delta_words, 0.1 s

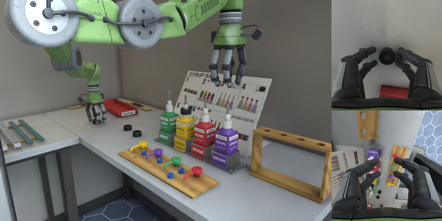R 170 120 730, 0 100 0, -65 0 -76, 32, tips 18 -24 146, 18 24 146, -18 24 146, -18 -24 147. L -372 401 1314, 0 100 0, -70 0 72, 47, tips 18 32 146, 18 -32 146, -18 -31 147, -18 31 146. Base. Camera 1220, -1 27 96, 100 3 0

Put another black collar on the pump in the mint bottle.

R right 0 tipaway 0 open 1t500500500i500501500m500500500r500500500 L right 0 close 11t500492500i500508500m500508500r500492500 B500500500
